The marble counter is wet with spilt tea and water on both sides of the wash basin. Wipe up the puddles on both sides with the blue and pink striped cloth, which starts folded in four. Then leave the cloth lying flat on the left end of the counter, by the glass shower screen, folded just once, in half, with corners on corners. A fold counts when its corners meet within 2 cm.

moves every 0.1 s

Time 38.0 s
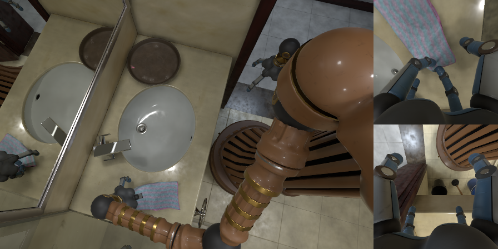C574 R605769391500600500413500450195t500390679i609500679m500609679r391500679e696714342 L436774239514599505530500405155t500587679i512500678m500413679r490500678e524674213

L486499504499505501500
L486499504500505501500
L486499504500505500500
L487499504500505500500
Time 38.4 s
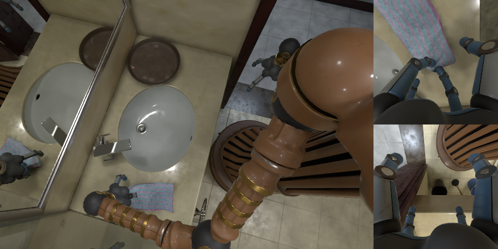C574 R605769391500600500413500450195t500390679i609500679m500609679r391500679e696714342 L430774241514599503523500403155t500587679i512500678m500413679r490500678e517672216

L488500504500505501500e488501508
L488500504500504501500e490505510
L486500505500504501500e488507514
L483501505500504500500e484504515
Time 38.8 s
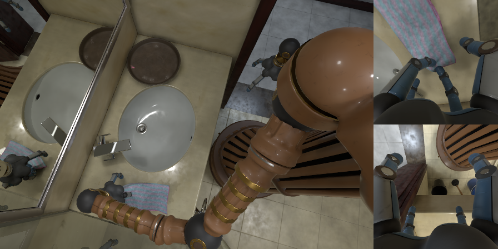C574 R606769391500600500413500450195t500390679i609500679m500609679r391500679e696714342 L423774243514599503516501401155t500587679i512500678m500413679r490500678e511674220

L482504505500504500500e479499514
L481506505499503501500
L482506504499502501500
L485506503500502501500
